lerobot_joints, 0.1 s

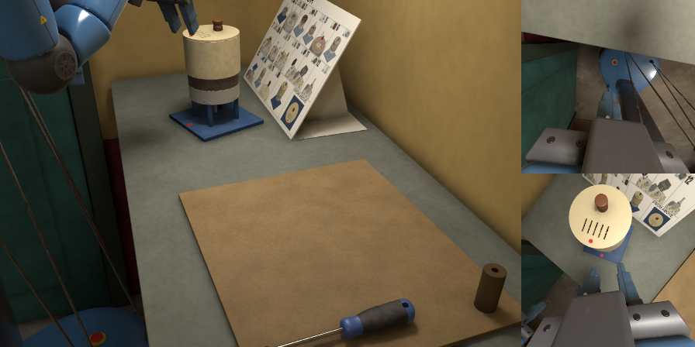R joints -47 9 118 1 -102 -3, 391 126 1115, 28 33 -90, 77 -64 0, 31. L joints -2 -47 141 0 -94 2, 158 212 994, 0 0 -100, 0 -100 0, 0. Torso joints 843. Base. Camera 246 -959 1406, 23 83 -51, 96 -28 -1
{"right_j1.pos": -47.0, "right_j2.pos": 8.6, "right_j3.pos": 118.5, "right_j4.pos": 1.5, "right_j5.pos": -101.6, "right_j6.pos": -2.6, "right_grip.pos": 33, "left_j1.pos": -1.9, "left_j2.pos": -47.0, "left_j3.pos": 140.9, "left_j4.pos": 0.0, "left_j5.pos": -94.1, "left_j6.pos": 2.1, "left_grip.pos": 0, "t1.pos": 843.1, "forward.pos": 0.0, "left.pos": 0.0, "turn_left.pos": 0.0}

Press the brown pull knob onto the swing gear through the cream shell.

{"right_j1.pos": -46.9, "right_j2.pos": 8.2, "right_j3.pos": 118.8, "right_j4.pos": 1.5, "right_j5.pos": -101.6, "right_j6.pos": -2.7, "right_grip.pos": 33, "left_j1.pos": -2.1, "left_j2.pos": -47.1, "left_j3.pos": 140.9, "left_j4.pos": 0.0, "left_j5.pos": -94.0, "left_j6.pos": 2.3, "left_grip.pos": 0, "t1.pos": 843.1, "forward.pos": 0.0, "left.pos": 0.1, "turn_left.pos": 0.0}
